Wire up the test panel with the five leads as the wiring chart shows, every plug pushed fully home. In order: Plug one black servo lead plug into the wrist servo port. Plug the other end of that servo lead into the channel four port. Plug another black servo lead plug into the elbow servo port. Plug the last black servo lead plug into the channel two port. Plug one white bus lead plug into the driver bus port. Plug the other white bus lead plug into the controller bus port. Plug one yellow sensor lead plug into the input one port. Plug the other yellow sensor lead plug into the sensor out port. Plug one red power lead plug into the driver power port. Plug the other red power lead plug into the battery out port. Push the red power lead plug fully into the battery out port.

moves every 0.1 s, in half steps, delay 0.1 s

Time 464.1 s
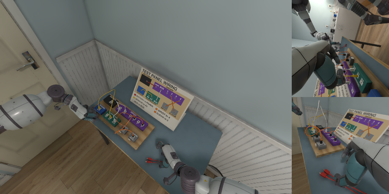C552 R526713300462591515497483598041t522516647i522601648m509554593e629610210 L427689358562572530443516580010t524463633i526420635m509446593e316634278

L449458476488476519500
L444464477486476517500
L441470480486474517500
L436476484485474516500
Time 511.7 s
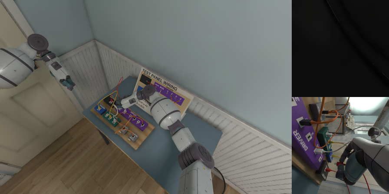C552 R460700389434553554433492426000t525543633i527570636m509556579e559656283 L390653382500600500418500558010t524463633i526421636m508445593e328614303

R493552496e488516490
R497536497
R499518497
hold
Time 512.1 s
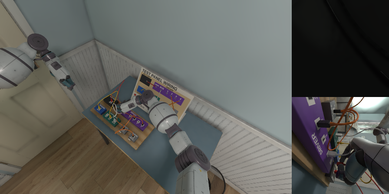C552 R458710388436554555432493427000t525543633i527570636m509556579e556660281 L390653383500600500418500558010t524463633i526421636m508445593e328614303

hold
hold
hold
hold
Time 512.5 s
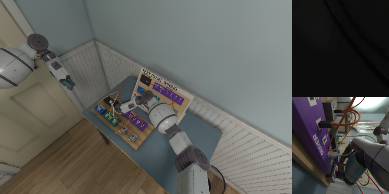C552 R458710388436554555431493428000t525543633i527570636m509556579e556660281 L390653383500600500418500558010t524463633i526421636m508445593e328614303

hold
hold
hold
hold
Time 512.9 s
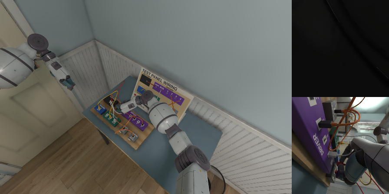C552 R458710388436554555431493428000t525543633i527570636m509556579e556660281 L390653383500600500418500558010t524463633i526421636m508445593e328614303

R499502497496500501500
R499506497491500501500
R498508499493500502500
R498508499
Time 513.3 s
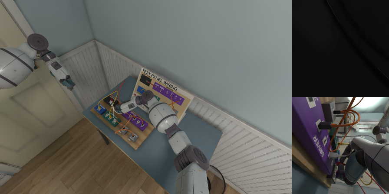C552 R458711388436555553431490428000t525543633i527570636m509556579e555660282 L390653383500600500418500558010t524463633i526421636m508445593e328614303

R498508499
R500506500
R500506500
R500508500
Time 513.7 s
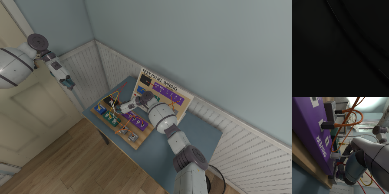C552 R458712388436555553432489428000t525543633i527570636m509556579e554661282 L390653383500600500418500558010t524463633i526421636m508445593e328614303

R500508500
R499510502t501511495i502489494
R499512502t501513494i502487493
R499514502t502515494i503485492
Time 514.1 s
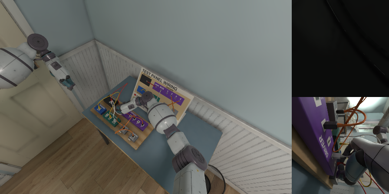C552 R458713388436555553432489428000t524543633i527570636m509556579e553661282 L390653382500600500418500558010t524463633i526421636m508445593e328614303

R501516503t503516492i504484490
R501516503t503518491i504482489
R501518503t504519491i504481488
R501520503
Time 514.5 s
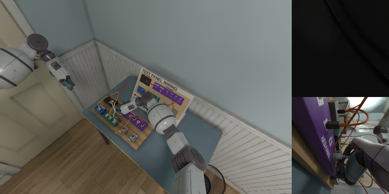C552 R458715388436555553432489428000t522544632i527570636m509556579e552661282 L390653382500600500418500558010t524463633i526421636m508445593e328614303

hold
hold
hold
R502510501t505516492i503483489m500499501
R500506500t504508496i501491494m500499506
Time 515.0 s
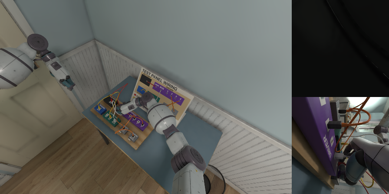C552 R458715388436555553431489428000t521544632i528570636m509556579e552662282 L390653382500600500418500558010t524463633i526421636m508445593e328614303

Rt503500500i499502498m500498510
R500502500t503496501i499506499m500500507
Rt503496502i499506500m500500508
R500498500t502496502i499505501m500500503
